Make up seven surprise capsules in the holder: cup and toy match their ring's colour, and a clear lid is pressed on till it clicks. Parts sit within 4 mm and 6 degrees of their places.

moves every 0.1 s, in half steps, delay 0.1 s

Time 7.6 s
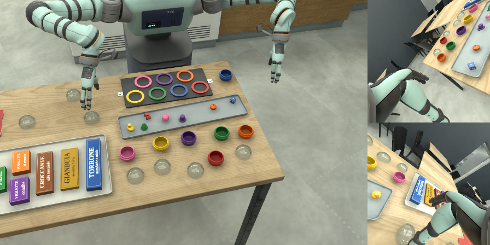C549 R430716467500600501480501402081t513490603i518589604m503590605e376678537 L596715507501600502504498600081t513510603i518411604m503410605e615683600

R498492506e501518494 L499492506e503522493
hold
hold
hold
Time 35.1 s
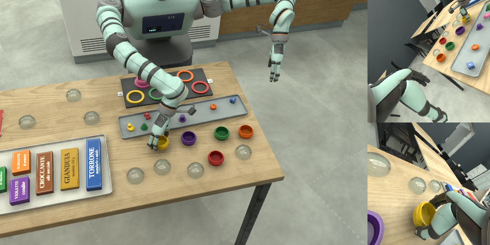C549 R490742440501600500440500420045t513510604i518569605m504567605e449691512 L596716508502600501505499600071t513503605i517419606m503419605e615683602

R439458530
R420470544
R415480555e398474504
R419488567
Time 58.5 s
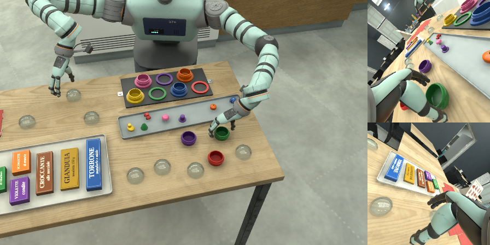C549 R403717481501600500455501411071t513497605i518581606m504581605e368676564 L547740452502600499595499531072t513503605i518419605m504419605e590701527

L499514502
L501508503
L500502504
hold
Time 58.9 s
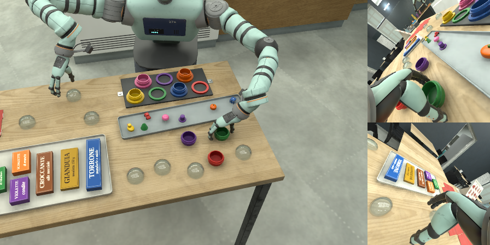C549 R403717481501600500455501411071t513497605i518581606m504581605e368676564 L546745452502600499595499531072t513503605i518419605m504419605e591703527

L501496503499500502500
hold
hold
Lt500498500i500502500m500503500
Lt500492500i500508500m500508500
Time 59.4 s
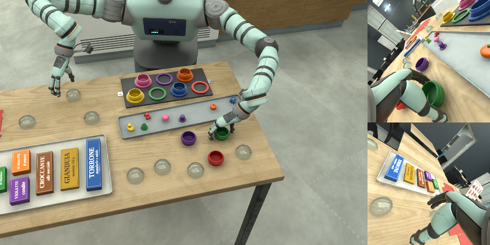C549 R403717481501600500455501411071t513497605i518581606m504581605e368676564 L546745452501600499595499531071t513503605i518419605m504419605e591703527

Lt500489500i500511500m500512500
Lt500489500i500511500m500512500
Lt500489500i500511500m500512500
Lt500499500i500503500m500505500
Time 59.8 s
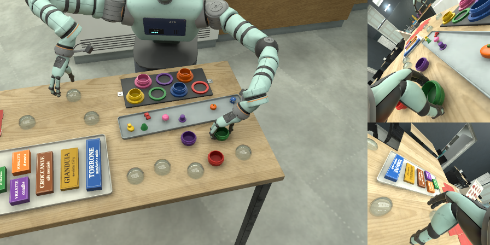C549 R403717481501600500455501411071t513497605i518581606m504581605e368676564 L546745452501600499595499531050t513493605i518430606m504430605e591703527

Lt500498500i500501500m500499500
Lt500493499i500502499m500500499
Lt500491499i500503499
L498490504t500491499i500506499m500504499
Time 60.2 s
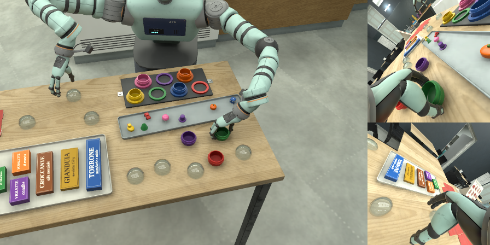C549 R403717481501600500455501411071t513497605i518581606m504581605e368676564 L546745452501600499595499531048t513492604i518431605m504432605e591703527

L498478504t500492500i499507500m500505500
L498462506e493480497
L493450510
L472448529
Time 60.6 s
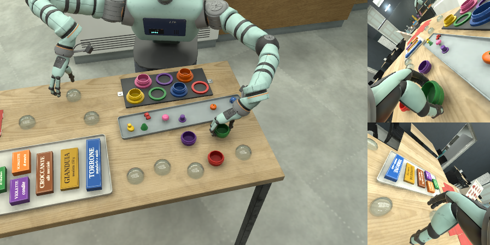C549 R403717481501600500455501411071t513497605i518581606m504581605e368676564 L546739453501600499595499531047t513492604i518432605m504433606e591701527

L449456548
L435470559
L428484565500500500500
L426490566
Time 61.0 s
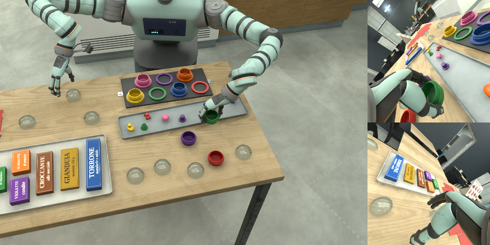C549 R403717481501600500455501411071t513497605i518581606m504581605e368676564 L534732463502600498595499531047t513492604i518432605m504433606e594695530

L424494565e496486500
L426498566e491484496
L425496568
L423498567
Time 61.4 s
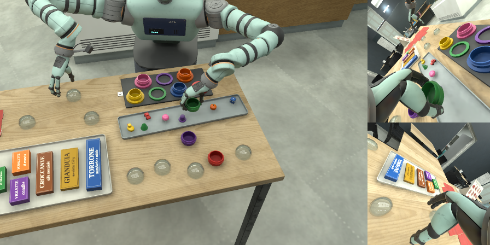C549 R403717481501600500455501411071t513497605i518581606m504581605e368676564 L517731477502600498595499531047t513492605i518432605m504433606e594691531

L423496567
L422498569
L425500568
L430502561
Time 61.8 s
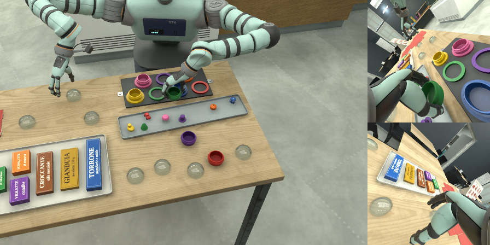C549 R403717481501600500455501411071t513497605i518581606m504581605e368677563 L500731491502600498595499531047t513492605i517432605m504433606e589688528

L437504555
L451506547
L465508535
L480512520
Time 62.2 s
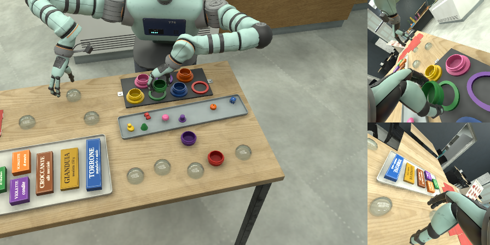C549 R403717481501600500455501411071t513497605i518581606m504581605e368677563 L487733502502600498595499531047t513492605i517432605m504433606e581686524

L495512507
L501506503
hold
hold
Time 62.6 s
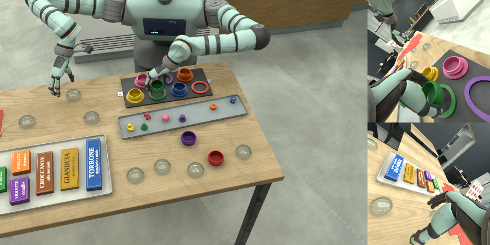C549 R403717481501600500455501411071t513497605i518581606m504581605e368677563 L485736504501600499595499531046t513492605i517432605m504433606e579687523

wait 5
L502504501
L502510501
L501516503e499508497
L503520503
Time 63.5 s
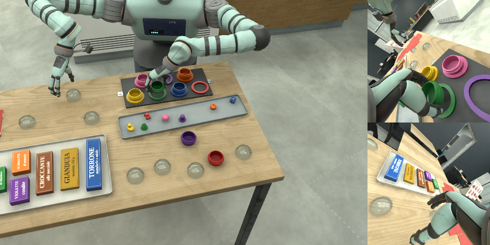C549 R403717481501600500455501411071t513497605i518581606m504581605e368677563 L485737503501600498595499531046t513492605i517432605m504433606e579687523

L503516503
L502514501
L502508501
L501502503
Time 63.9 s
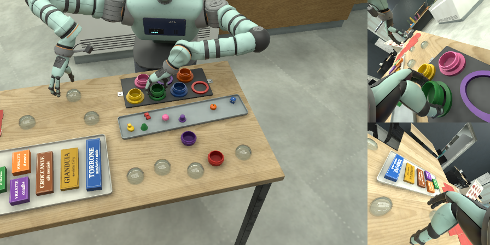C549 R403717481501600500455501411071t513497605i518581606m504581605e368676563 L485741503501600499595499531046t513492605i517432605m504433606e579689522

L501500503
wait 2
Lt500495500i500502500m500502500
L502498501t500499500i500499500m500500501
Lt500501500m500499500
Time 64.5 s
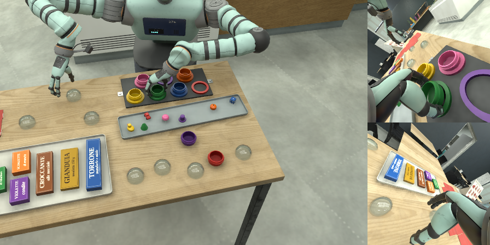C549 R403717481501600500455501411071t513497605i518581606m504581605e368676563 L485742503501600498595500531047t513492605i518432605m503433606e579690522

L501496503t500502500i500498500m500498500
L501490503t500502500i500498500m500497500
L502478501t500503500i500497500m500497500
L502458501500498500500t500508500i500492500m500490500
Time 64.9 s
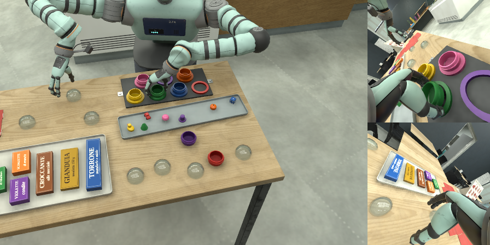C549 R403717481501600500455501411071t513497605i518581606m504581605e368676563 L485741503501600499595499531052t513494605i518430605m503431606e579689522

L506444496500494500500t500509500i500490500m500488500
L523444471500488500500t500506500
L542450444500482500500t500502500m500496499
L553466427500478500500
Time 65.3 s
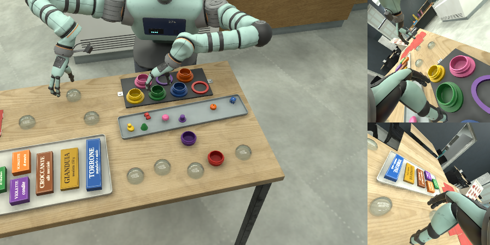C549 R403717481501600500455501411071t513497605i518581606m504581605e368676564 L489730498501600499593499537071t513503605i518420606m503419606e580684525

L559480419500476500500
L561490415500476500500
L561494415498478499500
L560498417498478499500e503508499
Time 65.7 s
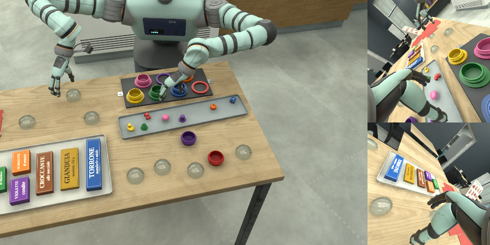C549 R403717481501600500455501411071t513497605i518581606m504581605e368676563 L502726480501600500585499553071t513503605i518419605m503419605e585684527

L560500417498476499500
L560498417498476499500
L559496414498476499500
L559498414498476499500
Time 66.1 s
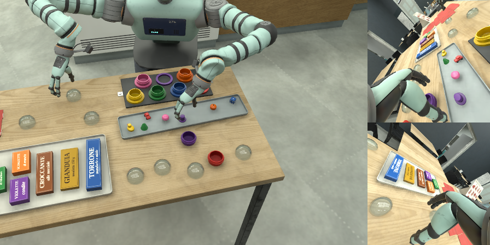C549 R403717481501600500455501411071t513497605i518581606m504581605e368676564 L513726464502600500576499565071t513503605i518419605m503419605e586686527

L559500414498476499500
L559500414498476499500
L558502416496476498500
L554508421496478498500
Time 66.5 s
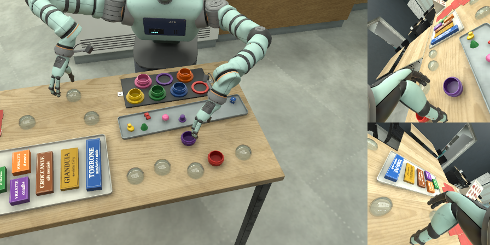C549 R403717481501600500455501411071t513497605i518581606m504581605e368676564 L528727442501600501561498579071t513503605i518419605m503419605e580689523

L549516427498478499500
L537524444496482498500
L525528463496486498500
L514524482496490498500
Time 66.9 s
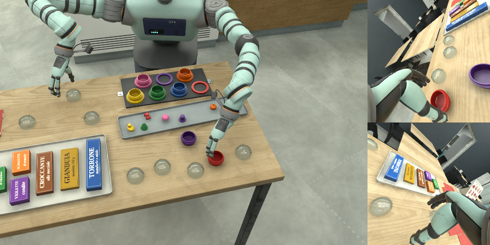C549 R403717481501600500455501411071t513497605i518581606m504581605e368676564 L537730428501600501550498587071t513503605i518419605m503419605e569694518

L506518496498494499500
L501508503
hold
L499498506498500499500
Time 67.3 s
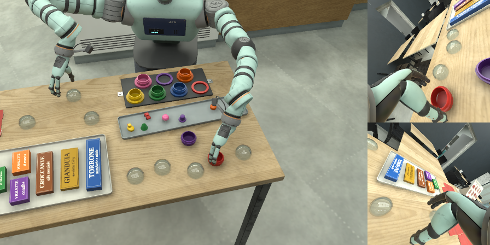C549 R403717481501600500455501411071t513497605i518581606m504581605e368676564 L539735425501600501546499589071t513503605i518419605m503419605e566696517

hold
hold
hold
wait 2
L500496509
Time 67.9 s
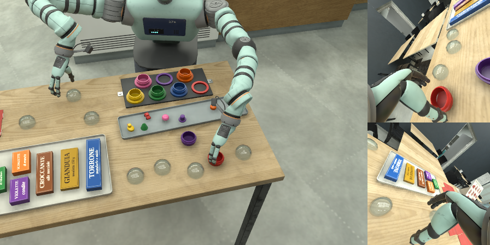C549 R403717481501600500455501411071t513497605i518581606m504581605e368676564 L539735425502600500546499589071t513503605i518419605m503419605e566696517

hold
hold
hold
L501506503
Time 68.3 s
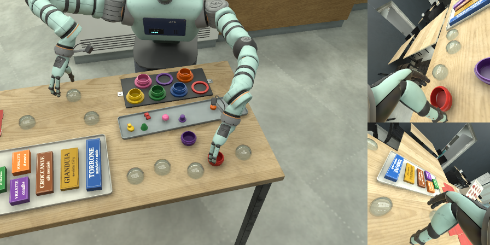C549 R403717481501600500455501411071t513497605i518581606m504581605e368676564 L539735426502600500545499589071t513503605i518419605m503419605e567696517

L501514503
L503524503
L502530505
L499528506
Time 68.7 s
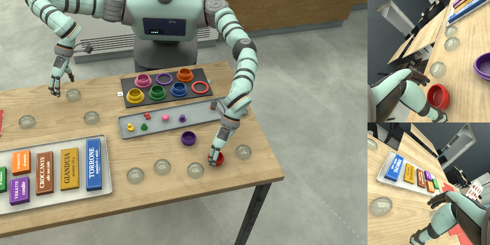C549 R403717481501600500455501411071t513497605i518581606m504581605e368676564 L539739425502600500545499589071t513503605i518419605m503419605e567698517

L500522504e488510497
L500512504
L500504504
hold
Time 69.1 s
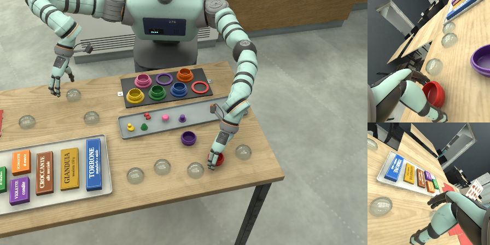C549 R403717481501600500455501411071t513497605i518581606m504581605e368676564 L539744425502600500546499589071t513503605i518419605m503419605e568700517

hold
hold
Lt500495500i500505500m500506500
Lt500489500i500511500m500512500
Lt500489500i500511500m500512500
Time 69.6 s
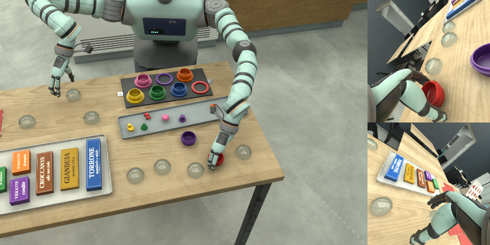C549 R403717481501600500455501411071t513497605i518581606m504581605e368676564 L539745425502600500546499589065t513500605i518422606m503422605e567700517

Lt500490500i500511500m500512500
Lt500490500i500511500m500510500
Lt500501500i500500499m500499500
Lt500496500i500500499m500499500
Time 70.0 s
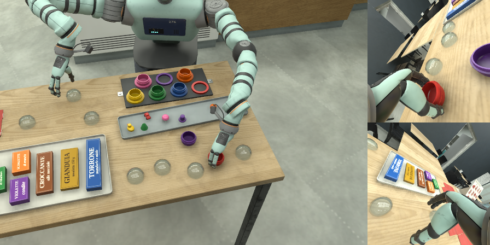C549 R403717481501600500455501411071t513497605i518581606m504581605e368676564 L539745425502600500546499589047t513493605i518433606m503434605e567700517

Lt500491499i500503499m500500499
L501492507i500504500
L499484506t501492499i500506500m500504499
L497468507500502500500i500507500m500505500
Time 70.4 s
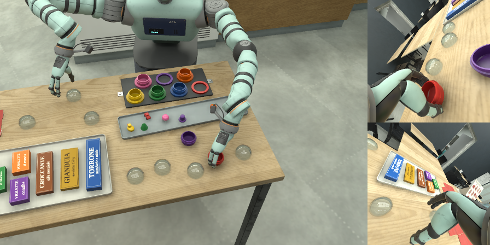C549 R403717481501600500455501411071t513497605i518581606m504581605e368676564 L539744425502600500546499589047t513491604i518431605m503432605e568700517

L492452514500504500500
L474446530500506500500t500492500
L449454552500510500500
L435468570500514500500
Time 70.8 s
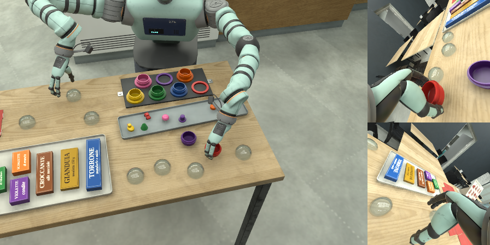C549 R403717481501600500455501411071t513497605i518581606m504581605e368676564 L535734429502600500549499587046t513492604i518432605m503433606e570695518

L432480582502514501500
L435488590502514501500e530474517
L442494595502516501500e529476519
L451496599502518501500e529482519
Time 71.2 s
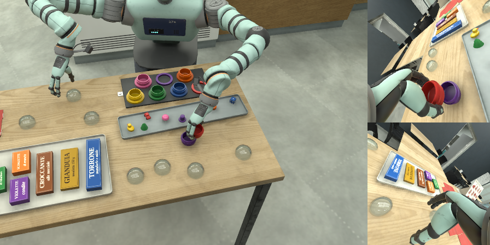C549 R403717481501600500455501411071t513497605i518581606m504581605e368676564 L521731444502600499557499582046t513492604i518432605m503433606e579688522

L462498603502518501500
L475500609502518501500
L489498611504518502500
L504498611504518502500
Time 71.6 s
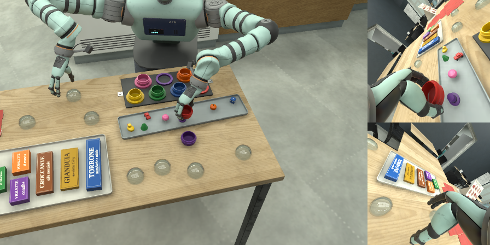C549 R403717481501600500455501411071t513497605i518581606m504581605e368676564 L512731469502600498568500573046t513492604i518432605m503433606e587684528

L518498610502518501500
L529498609503516499500e552488551
L538498604503516499500
L543500597504516500500
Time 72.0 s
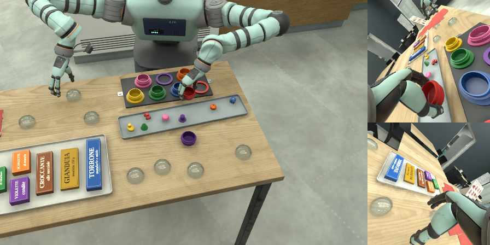C549 R403717481501600500455501411071t513497605i518581606m504581605e368676563 L517731493502600498577500564046t513492604i518432605m503433606e599682539

L549502589504514500500
L548504575503512499500
L541506561502510501500
L528510541
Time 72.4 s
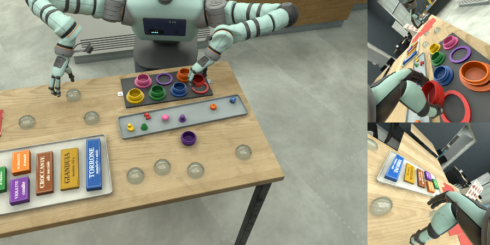C549 R403717481501600500455501411071t513497605i518581606m504581605e368677563 L527732511502600498583500556046t513492604i518432605m503433606e611682554

L515512520503502499500
L506510507503502499500
hold
L499500502t501491500i499505500m501503499
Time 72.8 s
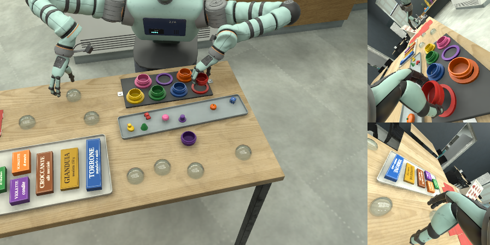C549 R403717481501600500455501411071t513497605i518581606m504581605e368677563 L529735515501600499584499555046t513492604i518432605m503433606e614683560

hold
hold
hold
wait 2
L501496498
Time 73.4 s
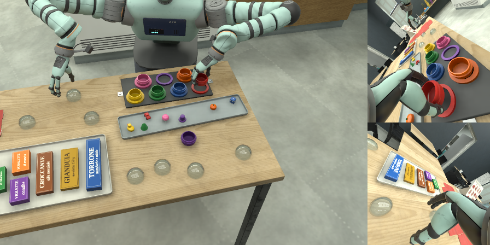C549 R403717481501600500455501411071t513497605i518581606m504581605e368677563 L529735515501600499584499555046t513491605i518432606m504433605e614683559

hold
L500498500
hold
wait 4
L499500502
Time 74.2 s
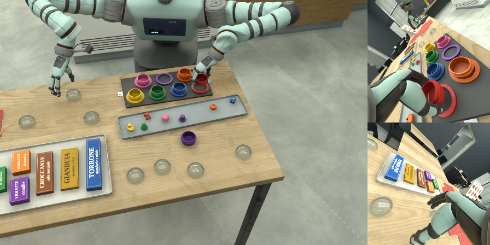C549 R403717481501600500455501411071t513497605i518581606m504581605e368677563 L529735514501600499584499555046t513491605i518432606m504433605e614683559

L498506499
L498514499
L499518502
L501518503
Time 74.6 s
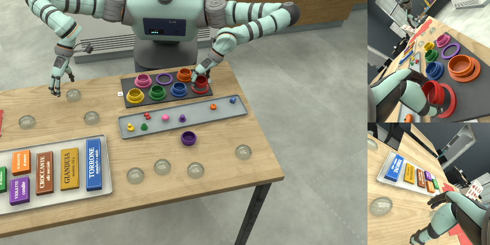C549 R403717481501600500455501411071t513497605i518581606m504581605e368677563 L529738514501600499584499555046t513491605i518432606m504433605e614684558

L500514500
L499512502
L501508503
L501504503
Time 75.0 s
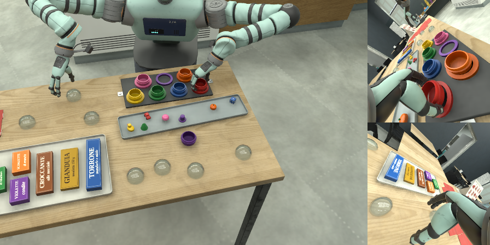C549 R403717481501600500455501411071t513497605i518581606m504581605e368677563 L529741514501600500584499555046t513491605i518432606m504433605e614685557

L499502502
hold
hold
L499498502
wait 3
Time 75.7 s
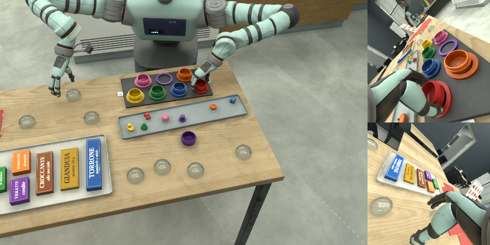C549 R403717481501600500455501411071t513497605i518581606m504581605e368677563 L529742514501600499584499555046t513491605i518432606m504433605e614686557

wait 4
Lt500492499
Lt500496500i500503500m500502500
Lt500501500i500499500m500499500
L502500501
Lt500501500i500498500m500498500
Lt500502500i500497500m500497500
Lt500503500i500496500m500496500
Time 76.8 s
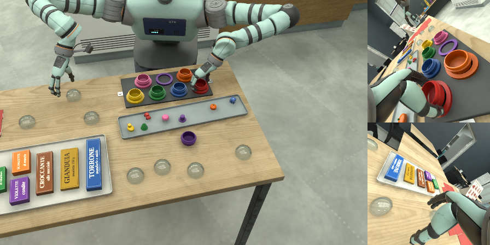C549 R403717481501600500455501411071t513497605i518581606m504581605e368677563 L529742514501600499584499554049t513493605i518431605m504432605e614686557

Lt500509500i500488500m500487500
L499498502t500509500m500483500
Lt500506500m500483500
Lt500501500m500496500
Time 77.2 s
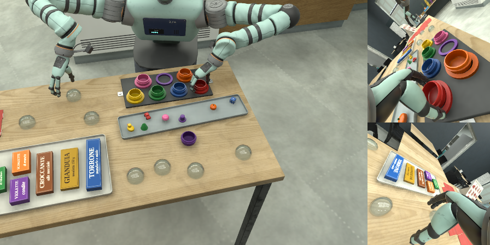C549 R403717481501600500455501411071t513497605i518581606m504581605e368677563 L529742513501600499584499555068t513501605i518421606m504421605e614686557

Lm500503500
hold
L501492503
L501484503
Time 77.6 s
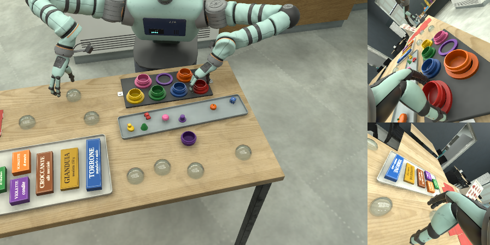C549 R403717481501600500455501411071t513497605i518581606m504581605e368677563 L529742513501600499584499555071t513502605i518419605m504418605e614686557

L500470500
L499454497
L494450478500502500500
L487456449
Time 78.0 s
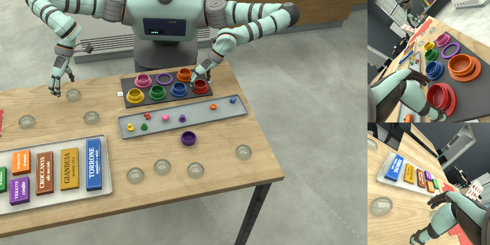C549 R403717481501600500455501411071t513497605i518581606m504581605e368677563 L529736513501600499584499555071t513502605i518419605m504418605e613684558

L482468425500502500500
L480482411500504500500
L480492406
L482496405497502501500e453510438
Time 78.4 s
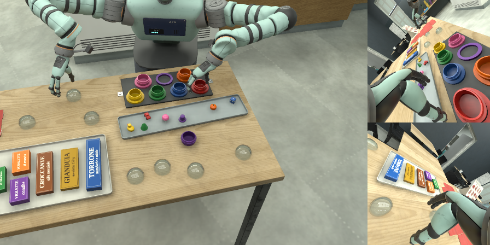C549 R403717481501600500455501411071t513497605i518581606m504581605e368677563 L525729497502600500585498552071t513502605i518419605m504418605e607683547

L482498405496504500500e449512441
L482498405e445516441
L482500405498502499500e439522441
L481500402498504499500e430522441
